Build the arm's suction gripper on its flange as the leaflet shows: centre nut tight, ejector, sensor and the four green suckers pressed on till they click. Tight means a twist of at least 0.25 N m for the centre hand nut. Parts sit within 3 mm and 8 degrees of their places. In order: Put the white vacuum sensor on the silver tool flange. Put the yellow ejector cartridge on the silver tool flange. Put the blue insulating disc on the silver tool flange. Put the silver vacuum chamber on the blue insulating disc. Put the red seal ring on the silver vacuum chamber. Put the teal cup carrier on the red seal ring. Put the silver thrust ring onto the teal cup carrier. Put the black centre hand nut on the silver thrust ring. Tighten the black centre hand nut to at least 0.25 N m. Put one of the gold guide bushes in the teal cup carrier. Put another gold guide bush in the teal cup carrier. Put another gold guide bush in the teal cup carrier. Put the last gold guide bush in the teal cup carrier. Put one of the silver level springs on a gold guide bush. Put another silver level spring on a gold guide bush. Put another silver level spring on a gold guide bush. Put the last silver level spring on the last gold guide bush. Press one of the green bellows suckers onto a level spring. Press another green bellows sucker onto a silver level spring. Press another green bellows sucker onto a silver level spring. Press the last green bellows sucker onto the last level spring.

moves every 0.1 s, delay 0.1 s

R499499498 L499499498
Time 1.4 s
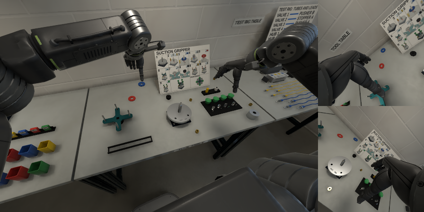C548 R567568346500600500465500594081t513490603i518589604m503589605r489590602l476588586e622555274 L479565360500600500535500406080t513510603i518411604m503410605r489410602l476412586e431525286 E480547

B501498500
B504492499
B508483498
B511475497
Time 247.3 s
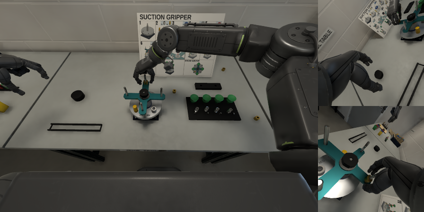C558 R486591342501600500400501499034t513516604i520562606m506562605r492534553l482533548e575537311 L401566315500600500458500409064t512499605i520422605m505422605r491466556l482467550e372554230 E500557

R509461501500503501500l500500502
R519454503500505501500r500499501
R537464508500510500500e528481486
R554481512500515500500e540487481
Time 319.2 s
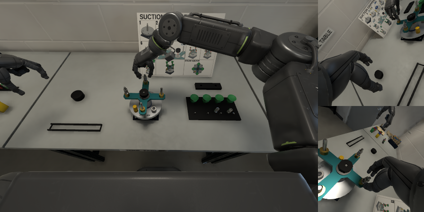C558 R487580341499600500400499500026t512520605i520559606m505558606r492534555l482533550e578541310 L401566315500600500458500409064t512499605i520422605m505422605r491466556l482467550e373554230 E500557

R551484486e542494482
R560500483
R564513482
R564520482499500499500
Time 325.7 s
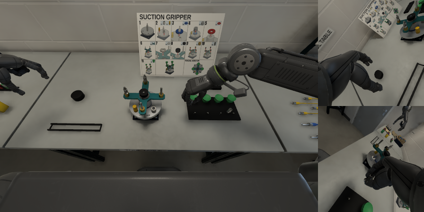C558 R526588314501600500400501499006t512529604i520546605m505550606r491535550l482534545e615547284 L401566315500600500458500409064t512499605i520422605m505422605r491466556l482467550e372554230 E500557

R434471488e456481547
R434471488e453477544
R434471487
R434472488
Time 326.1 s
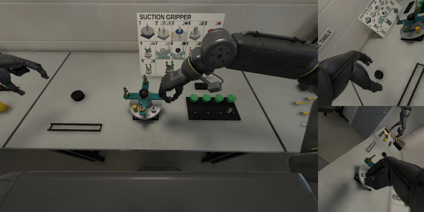C558 R505579310501600500400501499006t512529604i520546605m505550606r491535550l482534545e600540298 L401566315500600500458500409064t512499605i520422605m505422605r491466556l482467550e372554230 E500557

R440476488
R449483490
R464491492
R480499495
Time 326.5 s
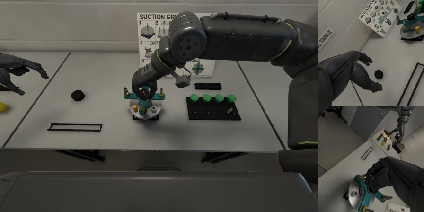C558 R487573307501600500400501499006t512529604i520546605m505550606r491535550l482534545e585535307 L401566315500600500458500409064t512499605i520422605m505422605r491466556l482467550e373554230 E500557

R492503498
R498504499
hold
hold
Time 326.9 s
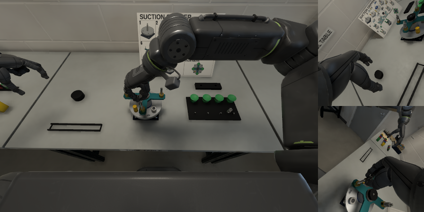C558 R485574307500600500400500499006t512529604i520546605m505550606r491535550l482534545e582535308 L401566315500600500458500409064t512499605i520422605m505422605r491466556l482467550e372554230 E500557

hold
R501500499
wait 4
R502499499
hold
hold
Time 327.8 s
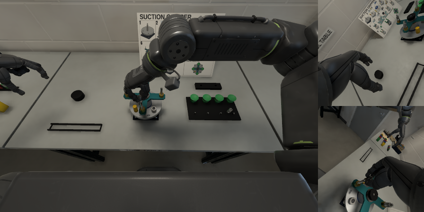C558 R485574307500600500400500499006t512529604i520546605m505550606r491535550l482534545e583535308 L401566315500600500458500409064t512499605i520422605m505422605r491466556l482467550e372554230 E500557

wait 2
R501500498
R501500497
R502501497e501497499
R502503497
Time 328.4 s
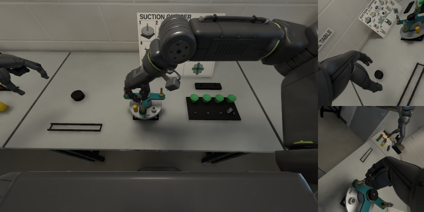C558 R485574306500600500400500499006t512529604i520546605m505550606r491535550l482534545e583535308 L401566315500600500458500409064t512499605i520422605m505422605r491466556l482467550e372554230 E500557

R501505498
R501506499
R501507499
R501507499
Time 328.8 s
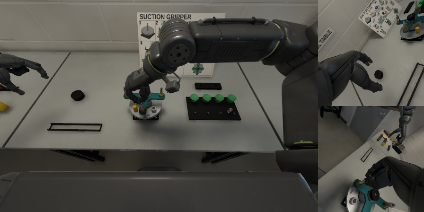C558 R485576306500600500400500499006t512529604i520546605m505550606r491535550l482534545e583535308 L401566315500600500458500409064t512499605i520422605m505422605r491466556l482467550e372554230 E500557

R501507499
R501507499
R501507499
R501507499
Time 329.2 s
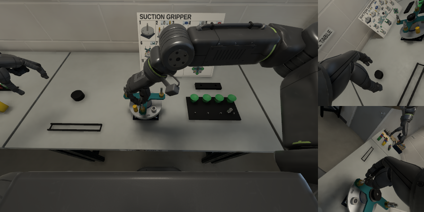C558 R485578306500600500400500499006t512529604i520546605m505550606r491535550l482534545e583536308 L401566315500600500458500409064t512499605i520422605m505422605r491466556l482467550e372554230 E500557

R501507499
R501508499
R501508499
R501507499
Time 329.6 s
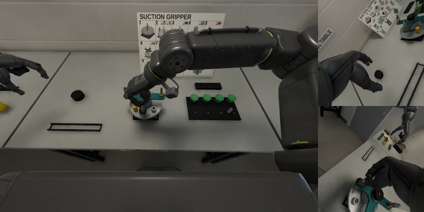C558 R485581306500600500400500499006t512529604i520546605m505550606r491535550l482534545e583538308 L401566315500600500458500409064t512499605i520422605m505422605r491466556l482467550e372554230 E500557

R501507499
R501507499
R501507499
R501506499
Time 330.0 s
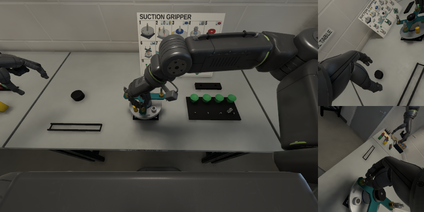C558 R485583306500600500400500499006t512529604i520546605m505550606r491535550l482534545e583539309 L401566315500600500458500409064t512499605i520422605m505422605r491466556l482467550e372554230 E500557

R501505499
R501504499
R501503499
hold
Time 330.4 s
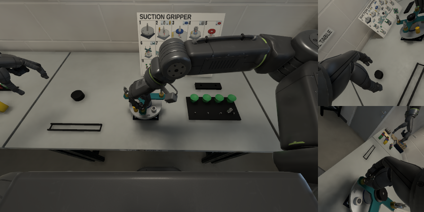C558 R485585306500600500400500499006t512529604i520546605m505550606r491535550l482534545e583540309 L401566315500600500458500409064t512499605i520422605m505422605r491466556l482467550e372554230 E500557

R501499499
R501499499
hold
hold
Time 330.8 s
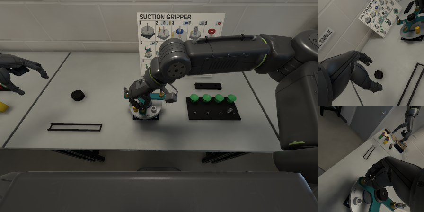C558 R485585306500600500400500499006t512529604i520546605m505550606r491535550l482534545e583540309 L401566315500600500458500409064t512499605i520422605m505422605r491466556l482467550e372554230 E500557

hold
hold
Rt499506499i499499500
Rt500503499m500498499
Rt500499500i501500500m500501500
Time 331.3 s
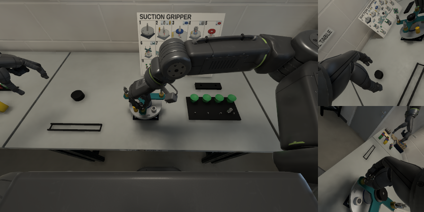C558 R485585306500600500400500499007t512529605i520546605m505550606r491535550l482534545e583540309 L401566315500600500458500409064t512499605i520422605m505422605r491466556l482467550e372554230 E500557

Ri501501500
Rt500498500i500502500m500502500
Rt500498500i500503500m500502500
Rt500496500i500505500m500504500
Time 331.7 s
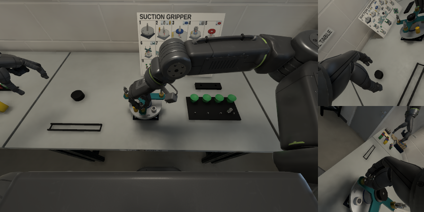C558 R485585306500600500400500499011t512526605i520547605m505552606r491535550l482534545e583540309 L401566315500600500458500409064t512499605i520422605m505422605r491466556l482467550e372554230 E500557

Rt500493500i500511500m500507500r500500502l500500501
Rm500506499
hold
Rt500499500r500500502l500500501
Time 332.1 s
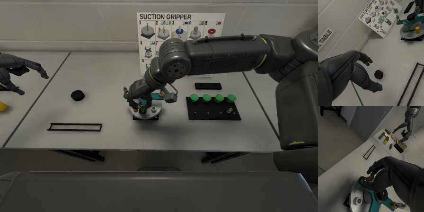C558 R485585306500600500400500499026t512520605i520558605m505558605r492535551l482534546e583540309 L401566315500600500458500409064t512499605i520422605m505422605r491466556l482467550e372554230 E500557

Rl500500501
Rl500500501
R501491499r500500502l500500501
R502480499l500500501
R512470500l500500501
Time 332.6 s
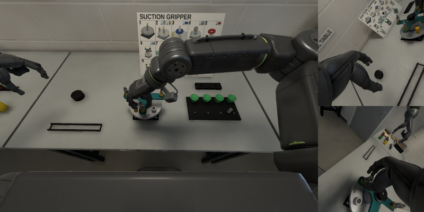C558 R485582306500600500400500499026t512520605i520558605m505559605r492535554l481534548e583539308 L401566315500600500458500409064t512499605i520422605m505422605r491466556l482467550e372554230 E500557

R527466502l501500501
R544475504r500499501
R558489506l501500501
R565504507e555514465
